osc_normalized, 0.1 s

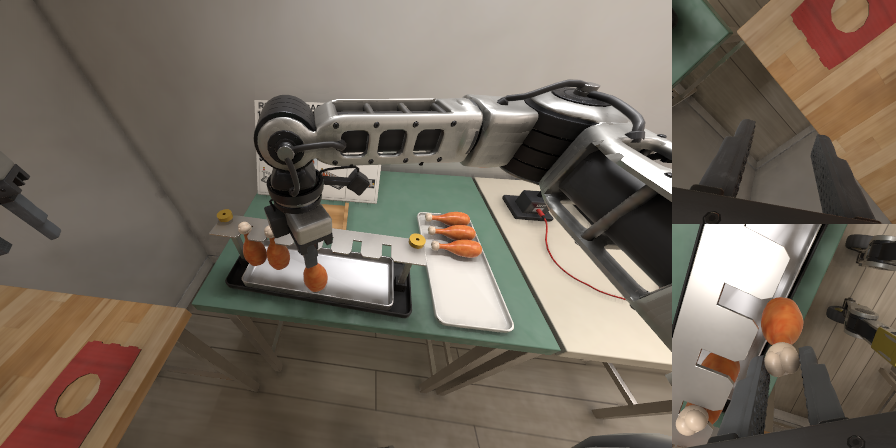R 356 29 191, 0 0 -100, -91 -41 0, 25. L 367 437 252, 0 0 -100, -46 89 0, 45. Base. Head -4 46. Camera 121 -5 503, 69 -5 -72, -7 -100 0

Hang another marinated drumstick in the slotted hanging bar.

[0.060, 0.036, 0.000, 0.000, 0.000, 0.000, 0.59, 0.000, 0.000, 0.000, 0.000, 0.000, 0.000, 0.17, 0.000, 0.000, 0.000, 0.000, 0.000]
